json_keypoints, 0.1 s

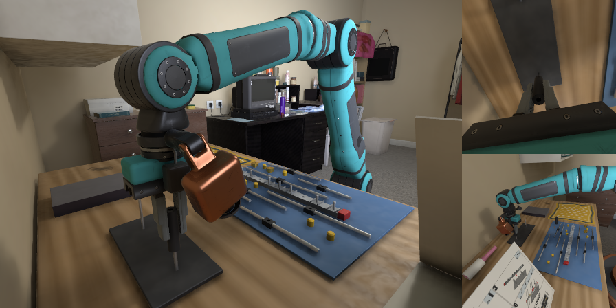R 906 -86 90, 0 0 -100, -97 24 0, 18. Base. Camera 1112 200 303, -75 -60 -27, -62 79 -3
{"arm": {"points": [906.1, -85.7, 210.3, 924.8, -90.3, 90.4, 887.6, -81.2, 90.3]}, "base": [0.0, 0.0, 0.000]}

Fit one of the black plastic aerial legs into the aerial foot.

{"arm": {"points": [906.3, -84.4, 201.9, 916.1, -86.8, 81.9, 896.6, -82.0, 81.9]}}
